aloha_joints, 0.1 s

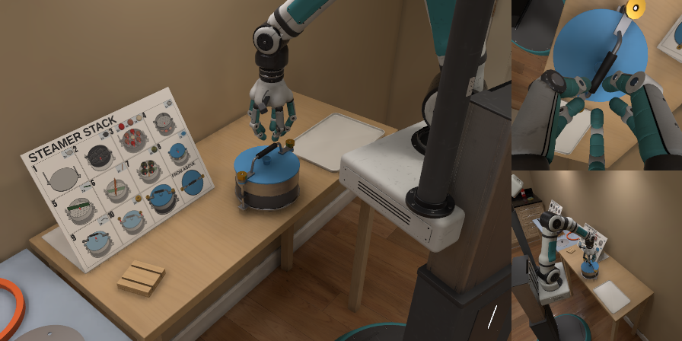R joints -31 11 125 1 44 42, 416 222 1068, 0 1 -100, 98 -19 0, 34, tips 0 -25 146, 24 -8 147, 15 20 146, -15 21 146, -24 -7 147. Torso joints 774. Base. Camera -522 874 1763, 68 -44 -58, -55 -83 -2
[-0.549, 0.187, 2.176, 0.015, 0.771, 0.726, 0.21, 0.000, -0.025, 0.146, 0.024, -0.008, 0.147, 0.015, 0.020, 0.146, -0.015, 0.021, 0.146, -0.024, -0.007, 0.147, 0.774, 0.000, 0.000, 0.000]

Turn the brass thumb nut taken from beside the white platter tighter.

[-0.479, 0.183, 2.200, -0.001, 0.757, 0.327, 0.22, 0.000, -0.025, 0.146, 0.024, -0.007, 0.147, 0.015, 0.020, 0.146, -0.014, 0.020, 0.146, -0.023, -0.007, 0.147, 0.774, 0.000, 0.000, 0.000]
